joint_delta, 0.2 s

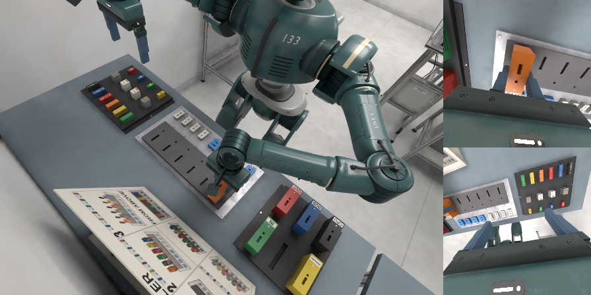R joints 108 48 -76 99 108 -115 57, 421 -230 291, 0 0 -100, 0 -100 0, 110. L joints 89 40 -95 106 -92 85 -114, 438 148 50, 0 0 -100, 0 -100 0, 34. Torso joints 380. Base. Camera 689 271 668, -46 -29 -84, -66 74 11

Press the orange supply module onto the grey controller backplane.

R500498500497500499499500 L492500495499492491499466 B500500500
